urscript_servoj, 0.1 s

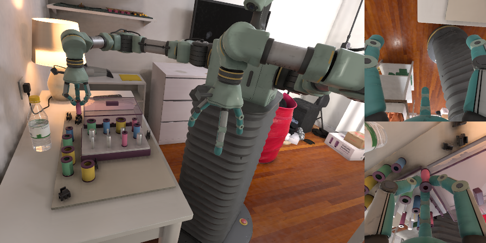R joints 85 72 -83 84 -129 112 -22, 466 -526 156, 0 0 -100, -100 4 0, 16, tips 0 -15 146, 14 8 146, -14 8 145. L joints 106 28 -90 108 -112 113 -47, 443 93 268, 0 0 -100, 0 -100 0, 142, tips 0 82 147, 71 -41 147, -71 -41 147. Torso joints 331. Base. Camera 950 280 553, -77 -46 -45, -56 81 14
servoj([1.4862, 1.2513, -1.4514, 1.4687, -2.2435, 1.9533, -0.3856]) # right
rq_move(227) # right
set_thumb([0.000, -0.015, 0.146]) # right
set_index([0.014, 0.008, 0.146]) # right
set_middle([-0.014, 0.008, 0.145]) # right
servoj([1.8472, 0.4928, -1.5739, 1.8899, -1.9496, 1.9741, -0.8162]) # left
rq_move(0) # left
set_thumb([0.000, 0.082, 0.147]) # left
set_index([0.071, -0.041, 0.147]) # left
set_middle([-0.071, -0.041, 0.147]) # left
set_torso([0.331])
set_base([0.000, 0.000, 0.0000])

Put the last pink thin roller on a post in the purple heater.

servoj([1.5318, 1.2151, -1.4499, 1.6571, -2.2576, 2.0319, -0.3231]) # right
rq_move(254) # right
set_thumb([0.000, -0.002, 0.139]) # right
set_index([-0.001, -0.002, 0.136]) # right
set_middle([0.000, 0.000, 0.137]) # right
set_base([0.000, 0.000, -0.0001])
